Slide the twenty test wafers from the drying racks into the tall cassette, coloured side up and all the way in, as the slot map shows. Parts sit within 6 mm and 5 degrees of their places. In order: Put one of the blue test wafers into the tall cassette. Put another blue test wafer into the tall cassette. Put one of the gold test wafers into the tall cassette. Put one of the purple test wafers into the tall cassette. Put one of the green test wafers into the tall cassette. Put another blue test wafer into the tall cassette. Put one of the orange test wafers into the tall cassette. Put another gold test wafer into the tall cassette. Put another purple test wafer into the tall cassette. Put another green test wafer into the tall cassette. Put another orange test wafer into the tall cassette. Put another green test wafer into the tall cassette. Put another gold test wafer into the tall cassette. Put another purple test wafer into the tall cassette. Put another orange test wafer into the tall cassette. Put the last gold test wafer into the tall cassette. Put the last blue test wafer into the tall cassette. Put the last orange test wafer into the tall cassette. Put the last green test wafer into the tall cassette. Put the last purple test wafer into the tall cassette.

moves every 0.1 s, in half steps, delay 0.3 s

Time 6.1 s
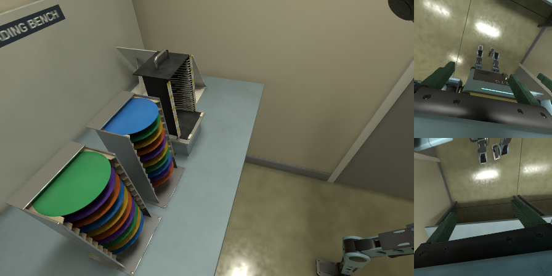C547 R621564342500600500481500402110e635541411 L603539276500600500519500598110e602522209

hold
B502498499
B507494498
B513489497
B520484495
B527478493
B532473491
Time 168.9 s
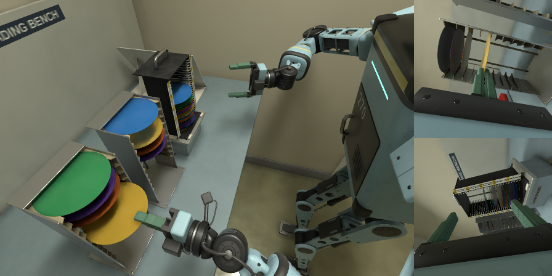C547 R517611426400500493500600500110e617602492 L460617299405500531500600500000e576628236

L576498501
L569500526
L558502551
L545498576
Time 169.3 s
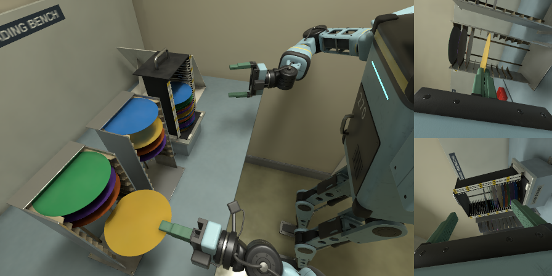C547 R517611426400500493500600500110e617602492 L476617295405500531500600500000e590628231

L535492592
L531488599
L530486604
L530486604
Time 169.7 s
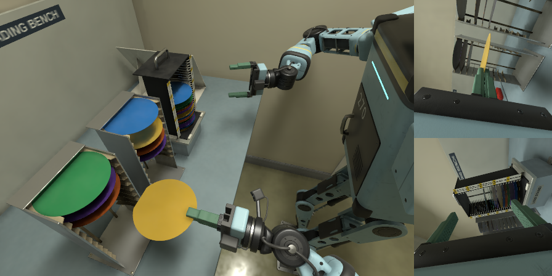C547 R517611426400500493500600500110e617602492 L488617307405500531500600500000e591636237

L530486602
L531484597
L532480595
L534478594
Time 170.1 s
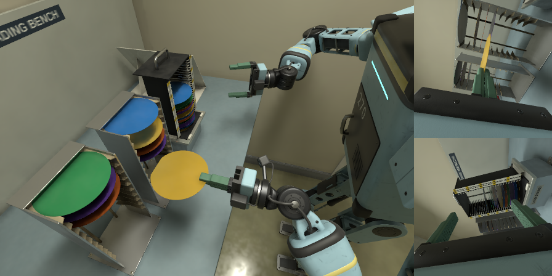C547 R517611426400500493500600500110e617602492 L494614329405500531500600500000e583647255

L532480597
L531484597
L531486599
L531486599
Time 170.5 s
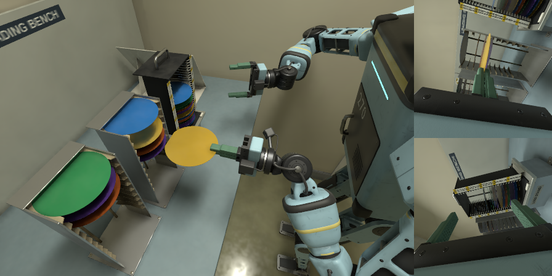C547 R517611426400500493500600500110e617602492 L500611347405500531500600500000e579653272

L531484599
L533488599
L531494599
L517496593
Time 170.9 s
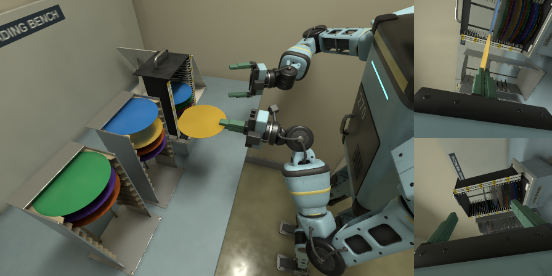C547 R517611426400500493500600500110e617602492 L508607371405500531500600500000e578657301

L497496585
L471500568e476478550
L452502549
L442502529
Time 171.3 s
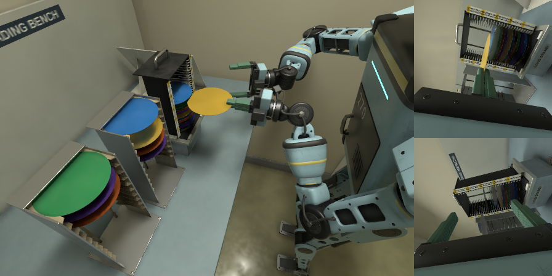C547 R517611426400500493500600500110e617602492 L513605392405500531500600500000e579654319

L446500515
L460502506
L476502503
L490500501
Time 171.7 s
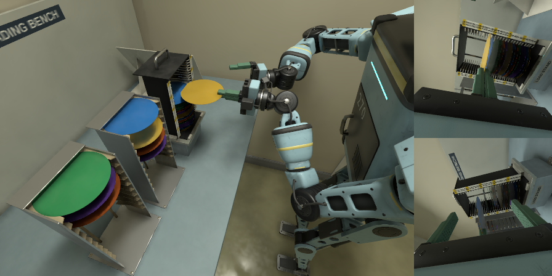C547 R517611426400500493500600500110e617602492 L502605402405500531500600500000e572649324

hold
L500500500
hold
hold
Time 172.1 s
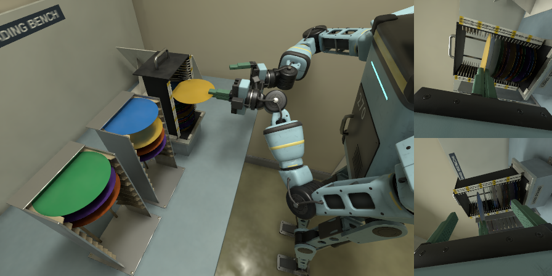C547 R517611426400500493500600500110e617602492 L498606402405500531500600500000e571649325

L496500501
L490500501
L480500504
L473500506
L469500510
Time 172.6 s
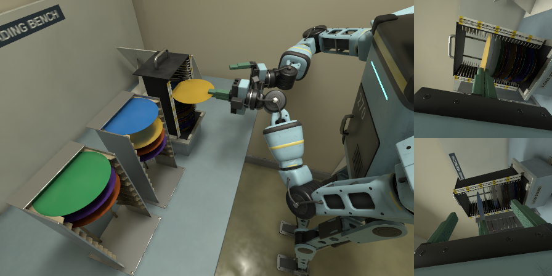C547 R517611426400500493500600500110e617602492 L497606403405500531500600500000e570648325

L466502511
L464502511
L464500513
L462500514
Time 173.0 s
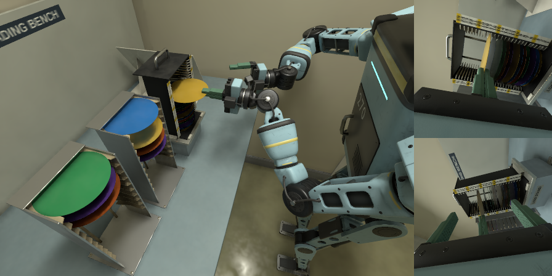C547 R517611426400500493500600500110e617602492 L490606405405500531500600500000e567646326

L462502512
L466502511
L472500511
L479500507
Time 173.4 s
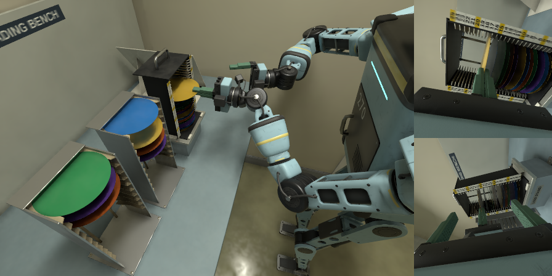C547 R517611426400500493500600500110e617602492 L482606407405500531500600500000e563642328

L486500502
hold
L498502501
hold
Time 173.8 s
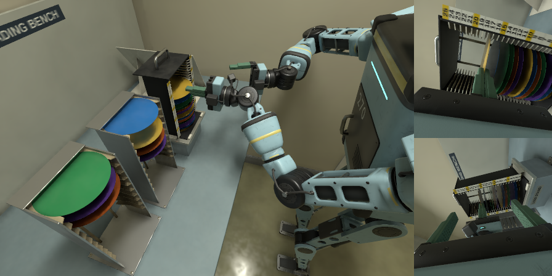C547 R517611426400500493500600500110e617602492 L477606409405500531500600500000e560640330

L500500500
L500500500500500500514
L500500500500500500510
hold
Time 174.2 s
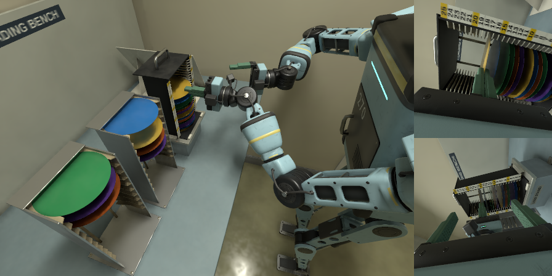C547 R517611426400500493500600500110e617602492 L477606409405500531500600500000e560640330

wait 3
L506500498
L513500494
L522500491
L529500491
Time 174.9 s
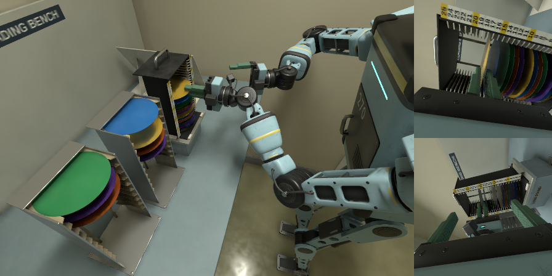C547 R517611426400500493500600500110e617602492 L477606409405500531500600500010e560640330

L527500492
L519500494
hold
L502500499
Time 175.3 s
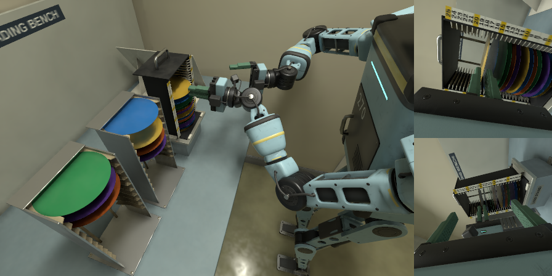C547 R517611426400500493500600500110e617602492 L482607407405500531500600500010e563643328

hold
hold
L508500498
L517500493
L528500483
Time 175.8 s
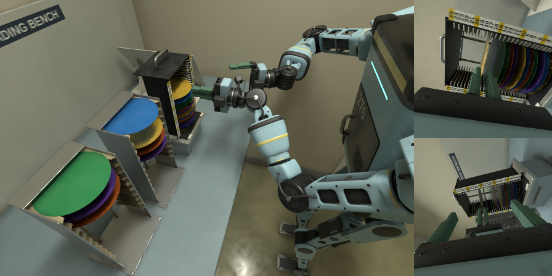C547 R517611426400500493500600500110e617602492 L484606407405500531500600500010e564643328

L535498470500500500506
L529500445e509522455
L514502424
L494516414
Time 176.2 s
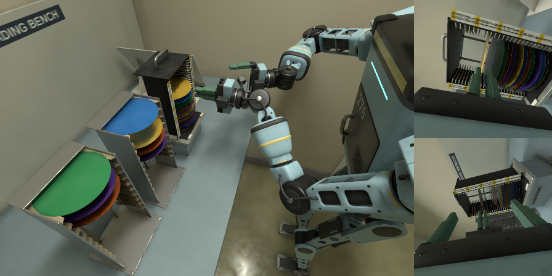C547 R517611426400500493500600500110e617602492 L488606404405500531500600500011e567646325

L478528410
L474534412
L472536410
L470536411
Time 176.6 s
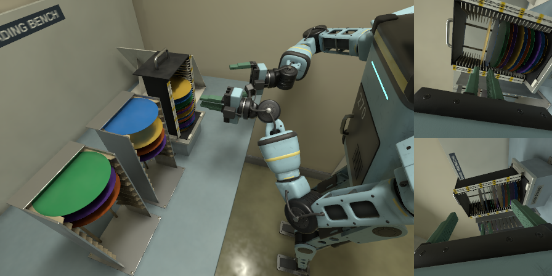C547 R517611426400500493500600500110e617602492 L490609388405500531500600500016e568651309

L466532412
L465522410
L464512411
L454504428
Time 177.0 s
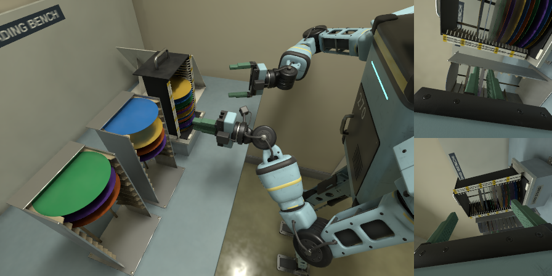C547 R517611426400500493500600500110e617602492 L485615371405500531500600500016e569653295

L443500451
L440498483
L445500505
L454502514
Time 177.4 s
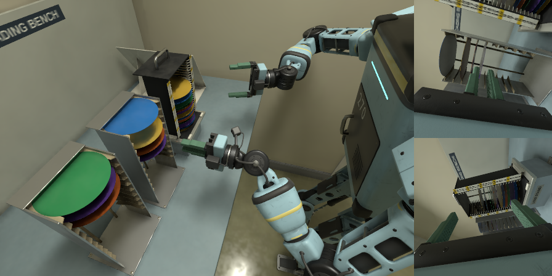C547 R517611426400500493500600501110e617602492 L475618352405500531500600500016e567650277

L460500513
L469498510
L479498507
L491500505
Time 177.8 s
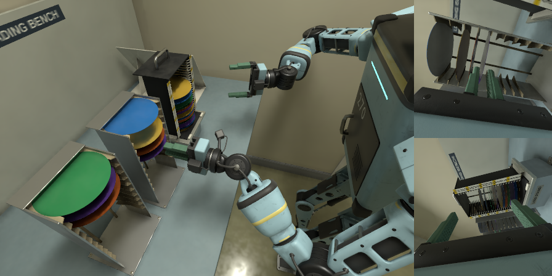C547 R517611426400500493500600500110e617602492 L463618352405500531500600500016e561647280

hold
L500500500
hold
L500500500500500500484
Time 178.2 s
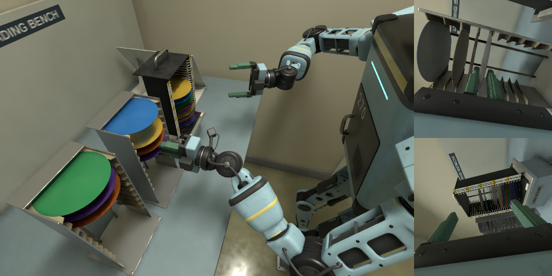C547 R517611426400500493500600500110e617602492 L459618353405500531500600500016e559646282

L500500500
hold
hold
hold
hold
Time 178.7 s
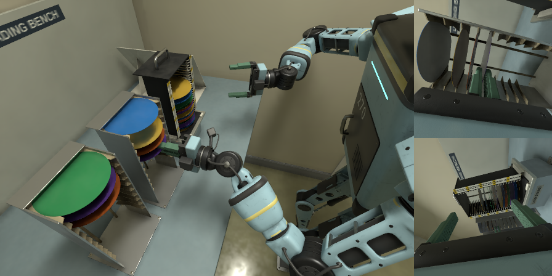C547 R517611426400500493500600500110e617602492 L459618353405500531500600500000e559646282

L508498498
L515496495
L531498490
L544502486
L553504483
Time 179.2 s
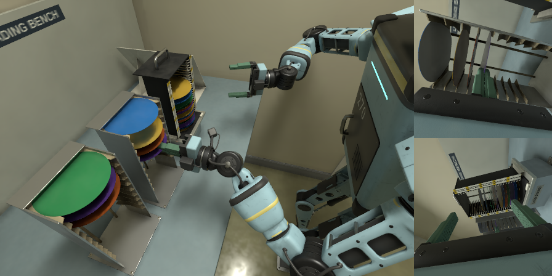C547 R517611426400500493500600500110e617602492 L461618353405500531500600500000e560646281

L556500485
L558498484
L559498481e535508470
L565498480
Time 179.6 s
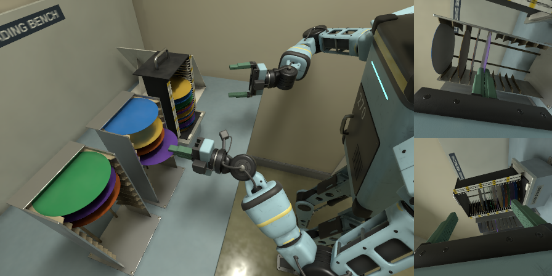C547 R517611426400500493500600500110e617602492 L472618350405500531500600500000e566649276

L571498480
L576498489
L575496506
L568496537
